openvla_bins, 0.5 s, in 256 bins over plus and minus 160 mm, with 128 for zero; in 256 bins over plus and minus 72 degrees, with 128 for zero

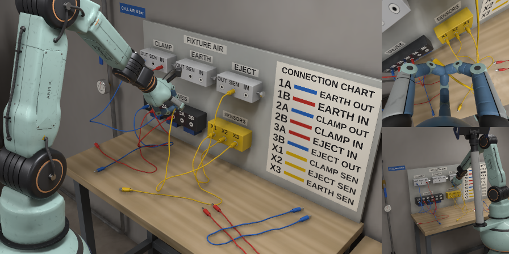R -45 -62 1428, 52 43 74, -6 88 -47, 1, tips 0 -9 131, 7 2 133, -9 3 133. Base. Camera 880, 0 -89 -46

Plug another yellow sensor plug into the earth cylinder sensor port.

119 68 182 140 160 144 0 128 128 128 128 128 128 128 128 128 128 128 128
